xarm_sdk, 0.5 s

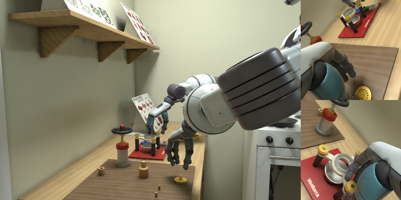R 748 -196 114, 0 -1 -100, 80 60 -1, 32, tips 21 32 153, 33 84 154, 9 84 154. L 528 151 86, 0 1 -100, -85 53 0, 40, tips 21 -28 153, 34 -88 154, 9 -88 154. Base. Camera 282 1089 457, 37 -92 -12, -93 -37 -1
right.set_servo_cartesian([747.9, -195.8, 114.3, -179.5, 0.6, 126.9])
right.set_gripper_position(227)
right.move_thumb(21.1, 32.0, 153.5)
right.move_index(33.4, 84.2, 154.4)
right.move_middle(9.1, 84.1, 154.2)
left.set_servo_cartesian([527.8, 151.2, 86.0, 179.8, 0.6, -122.0])
left.set_gripper_position(283)
left.move_thumb(21.3, -27.9, 153.2)
left.move_index(33.6, -87.7, 154.4)
left.move_middle(9.2, -88.3, 154.2)
base.move(0.0, 0.0, 0.0)

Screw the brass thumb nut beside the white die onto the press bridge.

right.set_servo_cartesian([750.1, -197.7, 116.1, -179.8, -0.3, 162.3])
right.set_gripper_position(228)
right.move_thumb(21.2, 32.0, 153.5)
right.move_index(33.6, 84.7, 154.3)
right.move_middle(9.1, 84.0, 154.1)
left.set_servo_cartesian([528.1, 151.2, 86.0, 179.8, 0.5, -122.0])
left.move_thumb(21.4, -28.3, 153.3)
left.move_index(33.6, -86.9, 154.3)
base.move(0.0, 0.1, 0.0)
